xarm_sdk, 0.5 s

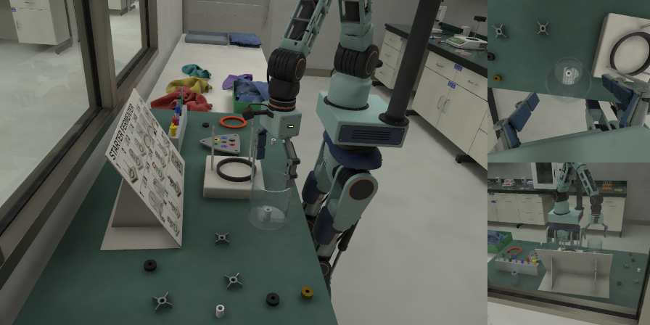R 304 338 155, -1 0 -100, 40 -92 0, 138. Base. Camera 443 1136 642, -7 -86 -50, -100 3 8
arm.set_servo_cartesian([303.5, 338.0, 154.9, -179.8, 0.3, 23.6])
arm.set_gripper_position(850)
base.move(0.0, 0.0, 0.0)

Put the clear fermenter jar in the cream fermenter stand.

arm.set_servo_cartesian([303.8, 337.9, 105.4, -179.8, -0.1, 23.6])
